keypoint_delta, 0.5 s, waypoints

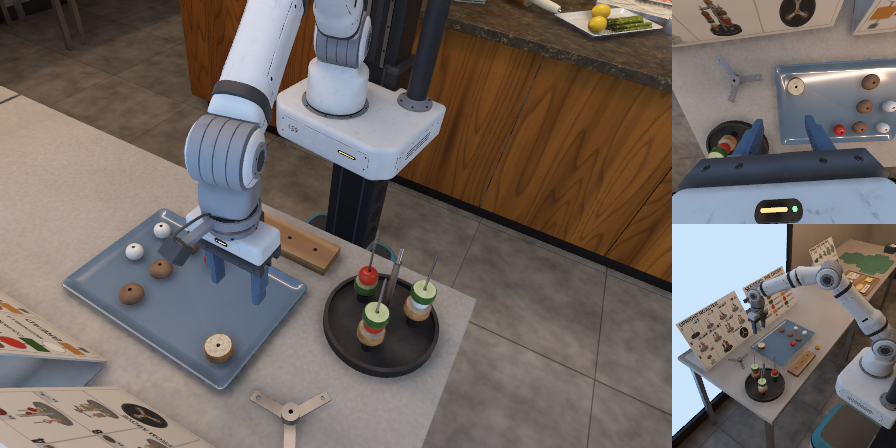R -85 522 402, 1 100 0, -88 1 48, 59. Base. Camera 708, 7 70 71, 99 -10 0

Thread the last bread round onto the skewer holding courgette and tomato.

R457602499499499500499499500 B500500500
